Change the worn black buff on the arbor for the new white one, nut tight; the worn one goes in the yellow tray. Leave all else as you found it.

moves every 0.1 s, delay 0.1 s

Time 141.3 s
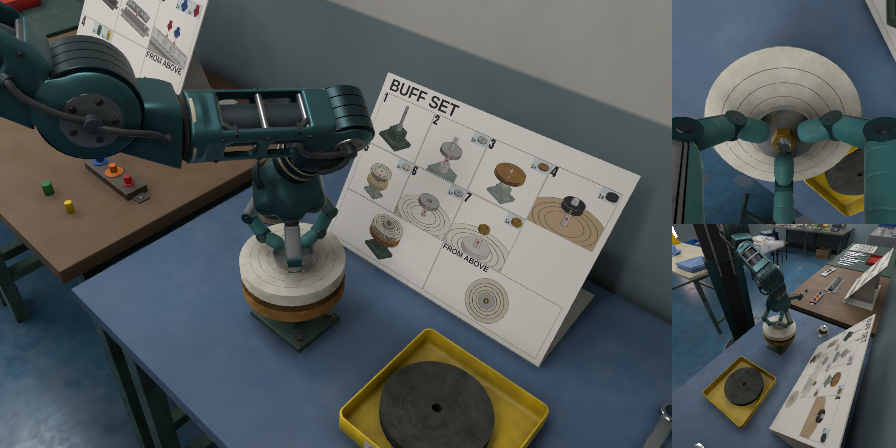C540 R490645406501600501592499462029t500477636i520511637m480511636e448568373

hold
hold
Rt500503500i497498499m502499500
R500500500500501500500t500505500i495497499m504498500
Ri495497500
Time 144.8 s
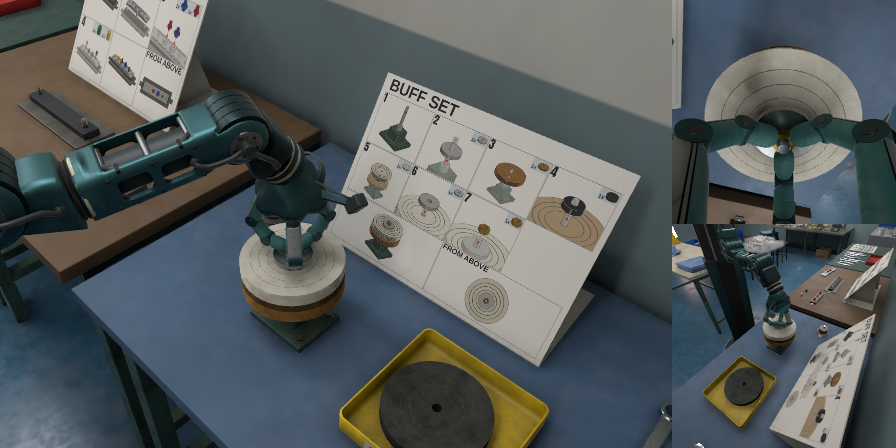C540 R490645406500600500421500439014t500485635i513508636m487508636e418590364

hold
R501500501500500500500i475487477
Rt500513490i480490484m519490483
Rt500505497i492496495m508496495
R500500501499499500500t500499500i500500501m500500501
R500500501499498500500t500498500i501501500m499501500
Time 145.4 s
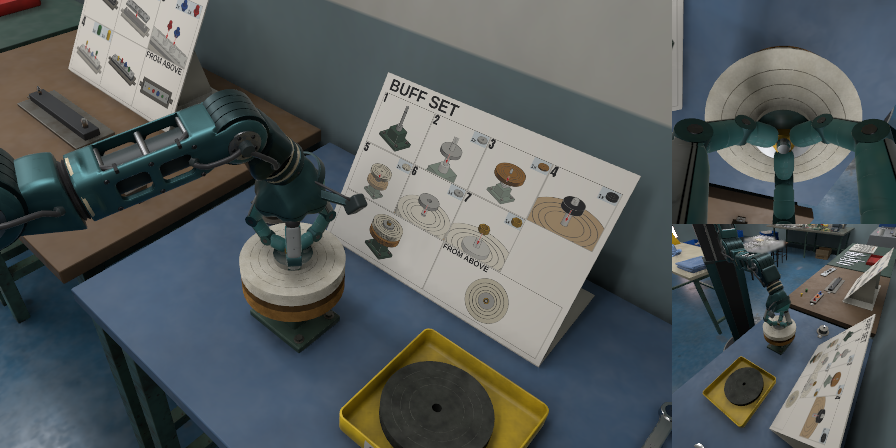C540 R490645406500600501420500439014t500485635i513508636m487508636e418590364

R501500501499496500500t500498500i502501500m498501500
R501500500500491500500t500498499i502501499m498501499
R500500500500484500500t500495500i504503499m495503499
R500501499500469501500i505503500m496503500
R500501499500454501500t500496501i504502500
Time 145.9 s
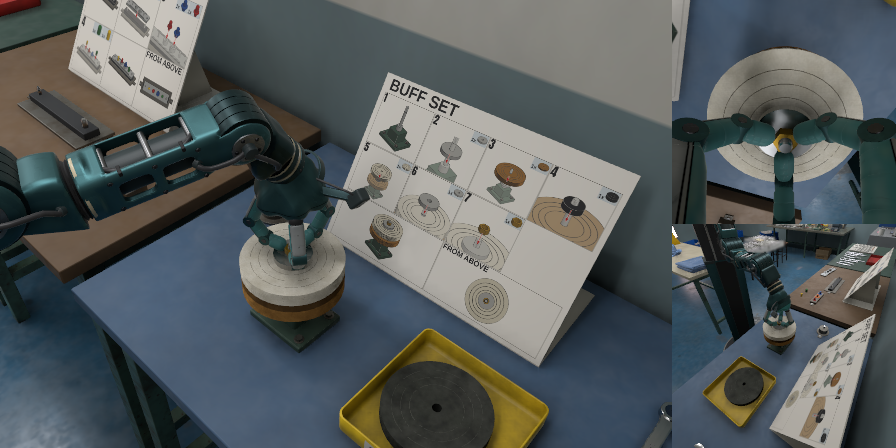C540 R490645406500600500429500430021t500481635i516509636m484509636e419590363

R501500499500447500500
R501499500500445500500
R500500500500445500500
R500500500501445500500
R500500500500445500500
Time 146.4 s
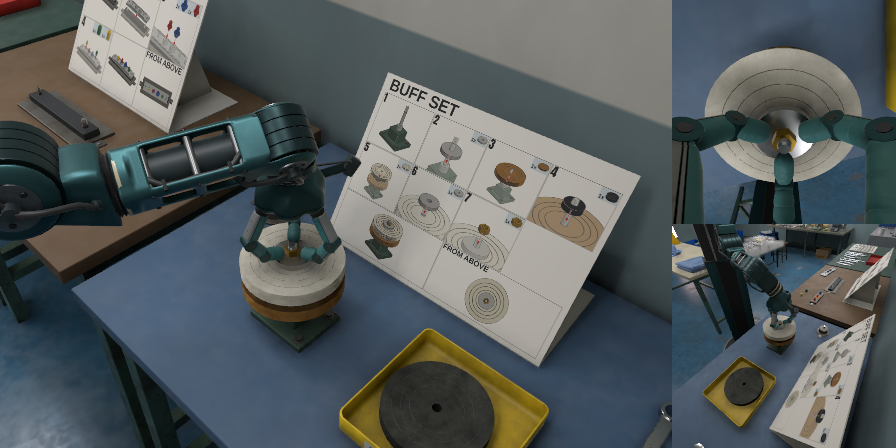C540 R490645406500600499510499401029t500477636i520512636m481511636e430584364

R501499500500445500500
R501499500500445500500
R500499501500449500500
R499499501500467500500
hold
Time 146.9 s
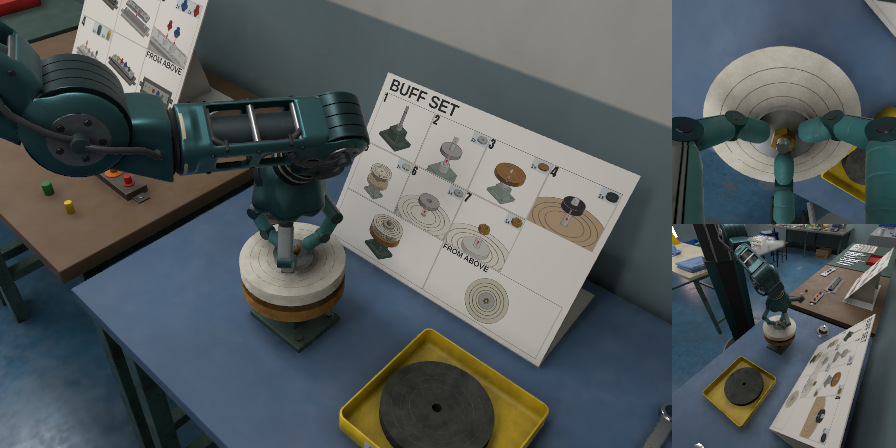C540 R490645406501600501587499452029t500477636i520512636m481511636e446570372

hold
hold
Rt500503500i498499500m502499500
Rt500505500i496498500m504498500
R501501500500501500500t500505500
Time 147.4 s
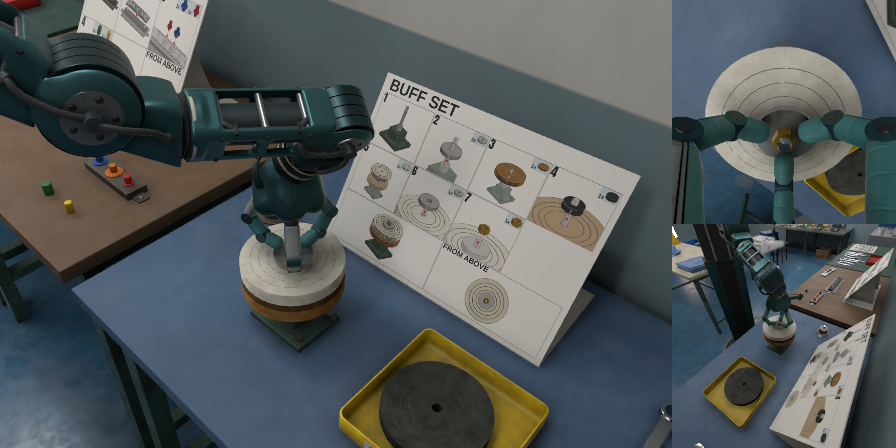C540 R490645406501600501592499462028t500478636i520512636m481511636e448567374

Rt500504500i496498500m504498500
R500500500500501500500t500503500i496498500m504498500
Rt500503500i496498500m504498500
R500500500500502500500t500498500i496498500m500500499
R500500500500504500500t500499500i499500500m501499499
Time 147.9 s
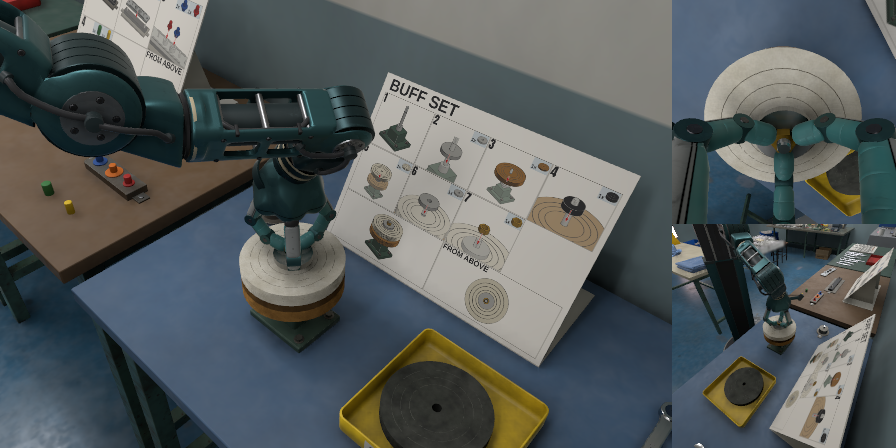C540 R490645406501600501592499461017t500483637i515508636m485508637e448567373

R500500500500509500500t500507495i490494493m511494492
R500500500500514500500t500514490i483490485m519489485
R500500500500520500500t500513492i485491487m517490487
R499499500500524500500t500513491i483490485m519489484
R500499500500527501500
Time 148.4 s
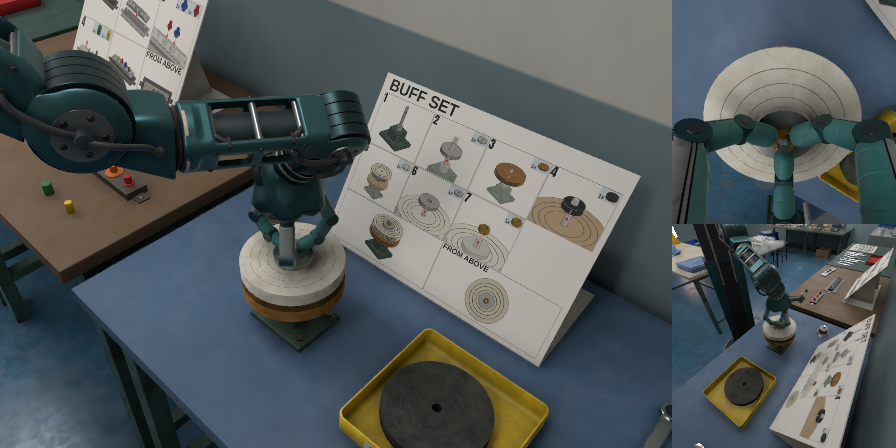C540 R490645406501600500582499443014t500484635i513507636m486508636e445571371

R500500500500527501500
R500500500500527500500t500515489i480489482m521488481
R500500500501527499500t500516487i478488479m523487478
R500500500501528500500t500518486i476487477m525486476
R500500500500528500500
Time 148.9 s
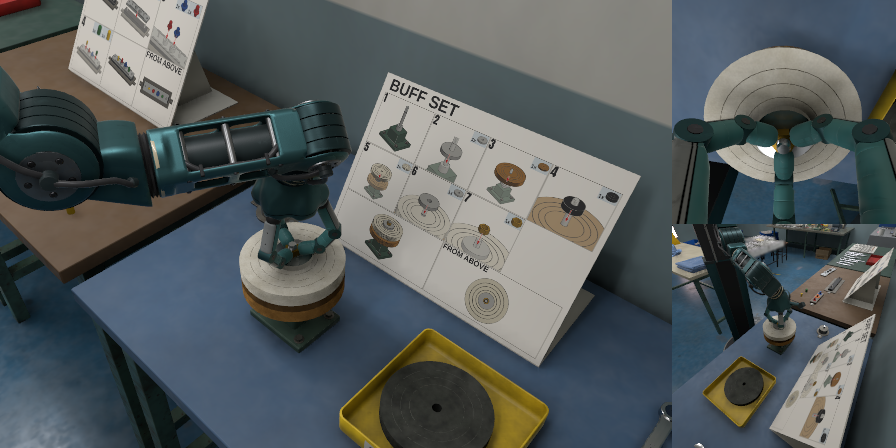C540 R490645406500600500547500412014t500485636i513508636m486508636e437579367

R500500500500527500500
R500500500500526500500
R500500500500521500500
R500500500500514500500
R500500500500511500500
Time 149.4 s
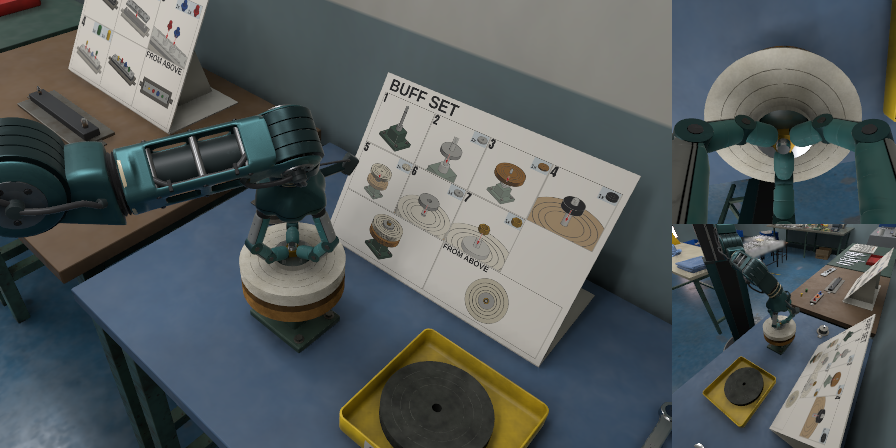C540 R490645406500600500505500400014t500485636i513508636m486508636e430584364

R500500500500499500500
hold
hold
hold
R500500500500501500500
Rt500516488i479488481m522488479
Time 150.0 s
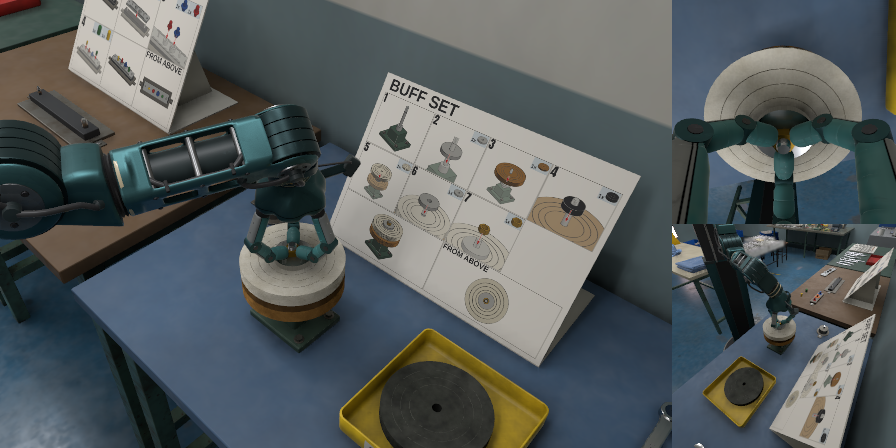C540 R490645405500600500502500400014t500485636i513508636m487508636e429585364

Rt500507495i490495493m511494492
R500499500500500500500t500499500i499500500m501500500
Ri501500500m499500500
R500498500t500498500i502501500m498501500
R500492500t500498500i502501500m498501500
R500483500t500495499i504502499m496502499
R498474499500501500500t500490500i509505500m492505500
R496467498500502500500t500486501i513507501m488507500
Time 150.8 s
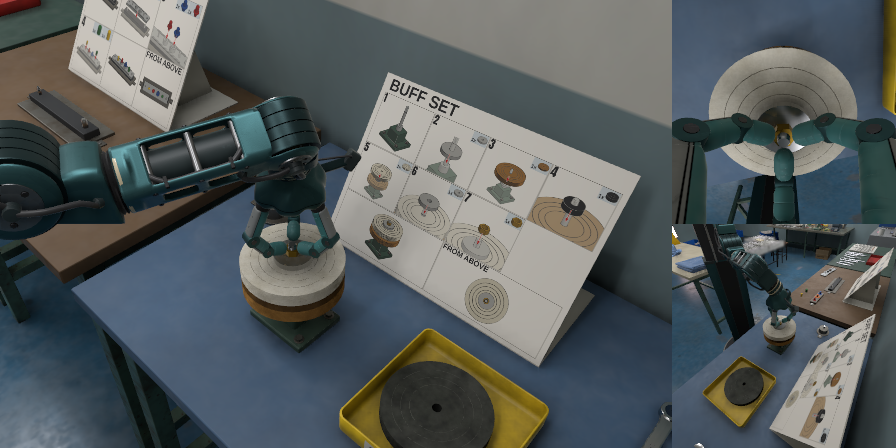C540 R490642406500600500502500400020t500481636i515509636m484509637e429585364

R489465494500503500500t500486507i516509509m485509508
R481465489500504500500t500485513i513507512m487507512
R474468486500505501500t500490512i510506512m490506512
R471471484500505501500
R475478486500504501500
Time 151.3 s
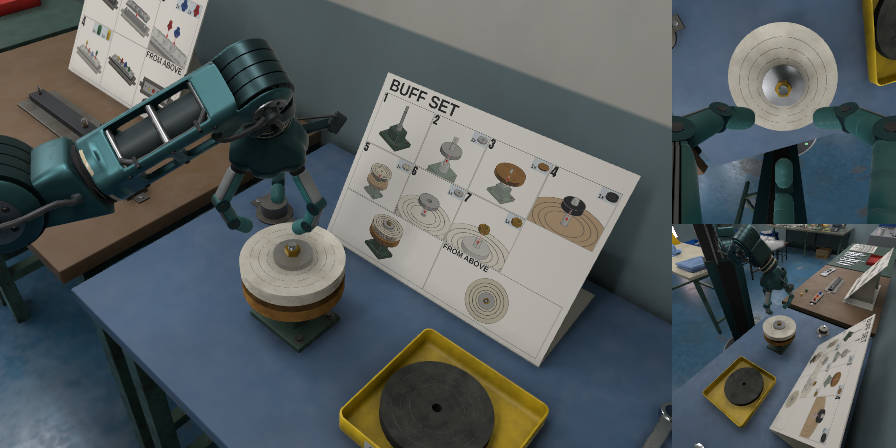C540 R483625402501600500497500400063t500460647i534520647m466520647e424588361

R481485490500503501500
R490492495499502501500
Rt500498500
hold
Rt500499500
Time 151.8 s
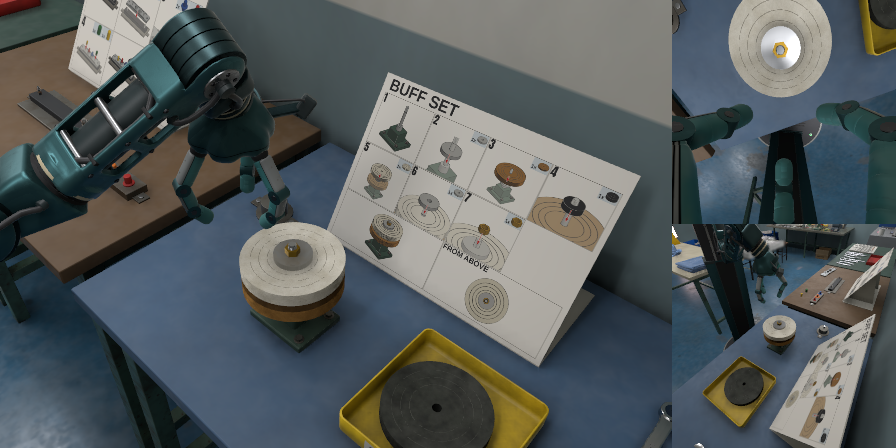C540 R475617397500600500492500400067t500459650i537521650m464521650e419590359

hold
hold
hold
hold
R500500500
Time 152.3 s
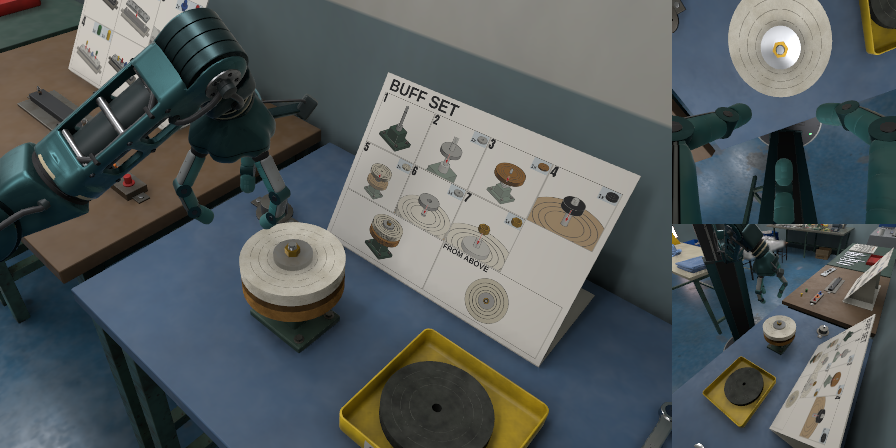C540 R475618397500600500492500400068t500458650i537521650m464521650e419590359

hold
hold
hold
hold
hold
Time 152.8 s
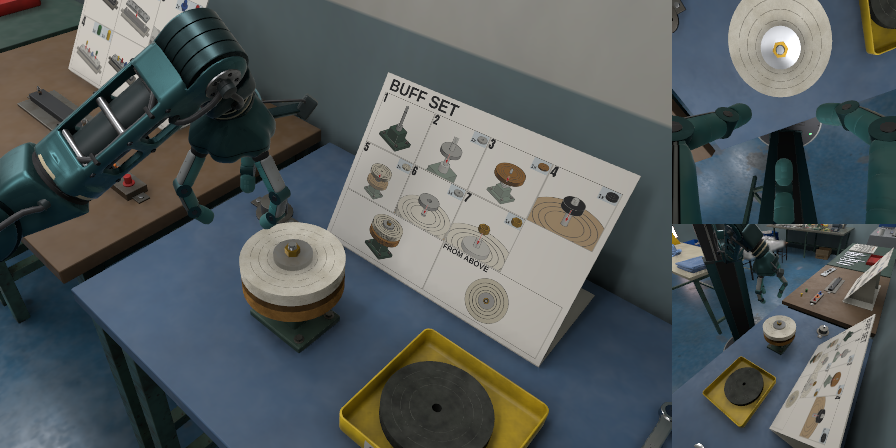C540 R475618397500600500492500400068t500458650i537521650m464521650e419590359

done
